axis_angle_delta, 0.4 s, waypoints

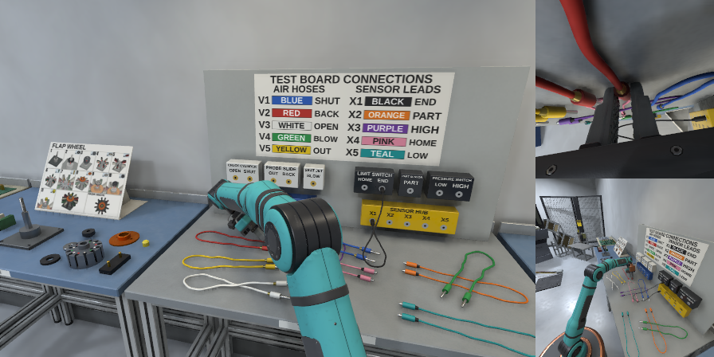R 770 296 16, -17 -75 -65, 98 -22 0, 14. Base. Camera -167 163 563, 93 14 -33, 14 -99 -1

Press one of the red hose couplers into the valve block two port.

position: 0.0 0.0 1.5; rotation: -0.34 0.09 0.93 1.6; gripper: 0.0
